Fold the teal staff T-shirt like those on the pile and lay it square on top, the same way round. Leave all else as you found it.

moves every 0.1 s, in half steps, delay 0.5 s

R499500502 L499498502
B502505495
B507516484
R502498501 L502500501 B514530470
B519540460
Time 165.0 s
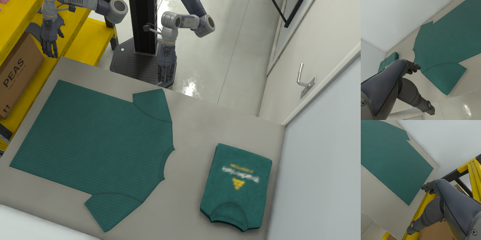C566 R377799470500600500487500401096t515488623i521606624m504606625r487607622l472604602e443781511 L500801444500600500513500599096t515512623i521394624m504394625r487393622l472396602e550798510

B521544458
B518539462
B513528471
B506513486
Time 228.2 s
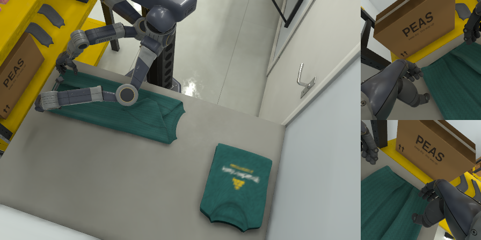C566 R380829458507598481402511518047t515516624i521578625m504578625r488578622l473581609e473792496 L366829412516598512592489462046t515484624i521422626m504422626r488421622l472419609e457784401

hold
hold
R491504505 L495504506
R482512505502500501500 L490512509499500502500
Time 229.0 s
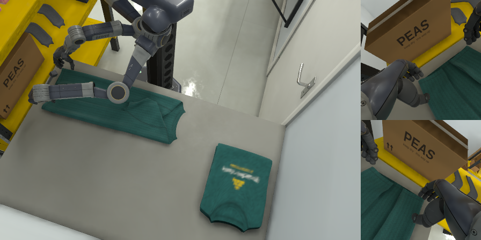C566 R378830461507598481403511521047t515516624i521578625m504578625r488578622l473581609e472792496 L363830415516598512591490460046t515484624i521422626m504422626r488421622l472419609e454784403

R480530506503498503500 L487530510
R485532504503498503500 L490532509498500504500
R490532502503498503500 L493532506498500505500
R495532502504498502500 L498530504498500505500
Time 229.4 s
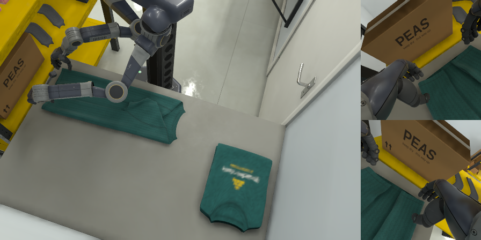C566 R373834462506598483402509520047t515516624i521578625m504578625r488578622l473581609e468796494 L360834417514598511591491460046t515484624i521422626m504422626r488421622l472419609e451786405

R498532504504498502500 L501530503498500504500
R501530503503498503500 L499528502498500504500
R502526501 L501524503498500504500
R501522503502500501500 L501518503
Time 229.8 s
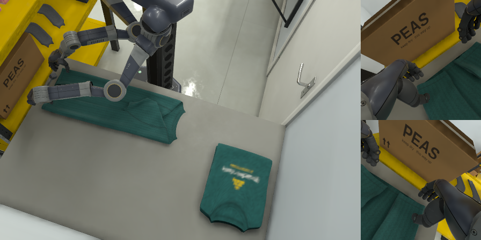C566 R369841463504599486402506518047t515516624i521578625m504578625r488578622l473581609e465800496 L357841418511599510591494460046t515484624i521422626m504422626r488421622l472419609e450789408

R499512502 L501510503497500501500
hold
L501504503500500500500
hold
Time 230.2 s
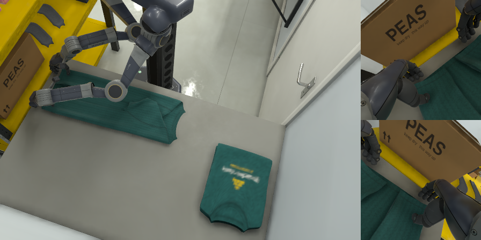C566 R368848463502599488402504517047t515516624i521578625m504578625r488578622l473581609e465803498 L356848418508599509591496460047t515484624i521422626m504422626r488421622l472419609e451792409

Rr500497500l500497500 L502504501t500499500i500501500r500504500l500504500
R504506502t500506500i500497500m500500501r500494500l500494500 L504506502t501494500i500503500m500501500r500507500l500507500
R504506500t501513498i500493499m500498500 L504506500t501488499i500506499m500503500
R504506500t501524495i499488498m500494499e503496497 L506506501t502479496i500511498m500506499
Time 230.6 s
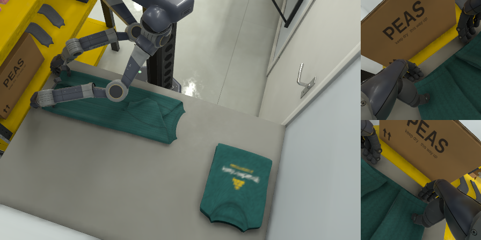C566 R368850463501599489402503517047t515516624i521578625m504577625r488578622l473581609e464804499 L356850418507599508592497460047t515484624i521422626m504423625r488421622l472419609e451793410

R506508501t503533489i499483496m500489498r500497500l500497500e503496497 L506506501t502478495i499511498m500507499r500503500l500503500
R506506501t502528490i500484496m500489498r500496500l500496500 L505506502t502478493i499512497m500509498r500504500l500504500e502496496
R506504501t501514495i500490498m500492499r500494500l500494500 L506504501t501488496i500508498m500507499r500505500l500505500
R506504501t500502500i500494499m500495500r500493500l500493500 Lt500497500i500504500m500505500r500505500l500505500
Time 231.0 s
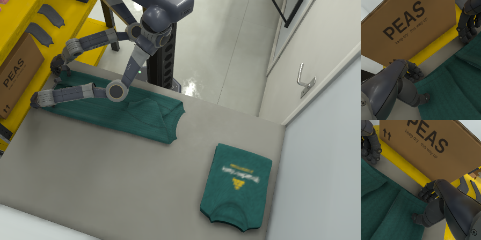C566 R368850463501599489402503517041t516520624i521575625m504578625r488573622l473576609e464804499 L356850418507599508592497460041t515481624i521425625m504423625r488427622l472425609e452793410

R507504499t499498502i500496500m500497501r500493500l500494500 L506502501t499502502i500502501r500505500l500505500
R507504499t499495503i500497500r500494500l500495500 L507502499t499504503i500501501r500505500l500504500
R507504499t499495503i500498501m500499501l500496500 L507502499m500502501r500504500l500504500
R506504501t499495503i500499501r500497500 L506502501t499504502r500504500l500503500
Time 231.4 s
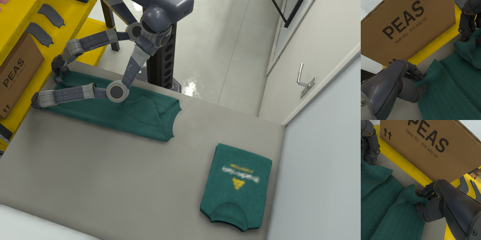C566 R369850463501599489401503517004t517545618i521562623m504566623r488568622l472570609e465803499 L357850418507599508592497460007t517458619i521438623m504434623r488432622l472431609e453793409

R506504501i500499500r500498500l500498500 L506504501t499503501i500502500l500503500
R507504499t499500500i500497499m500498500r500498500l500498500 L507504499t499500500i500503500m500502500r500502500
R509506500t499502499i500496499r500498500l500498500 L509504500t500498499i500504499m500502500r500502500
Rt500507498i500494499m500496500 Lt501491497i500508498m500504499l500501500
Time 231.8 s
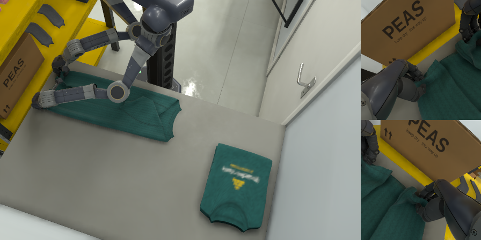C566 R369850462501599489401503517007t517540621i521561624m504563624r488562622l472564609e466803499 L358850418507599508592497460008t516460621i521438624m504435624r488437622l472436609e453793408

R506504501t500511496i500492497m500496499 L507504499t501487495i500510497m500505499
R507504499t502521490i499486495m500493498r500499500l500499500 L507504499t503478489i499514494m500507497l500501500
R507504499t502524488i499484494m500492497r500498500 L507504499t503476489i499515494m500508498r500502500l500502500
R507504499 L507504499t503477489i499516494
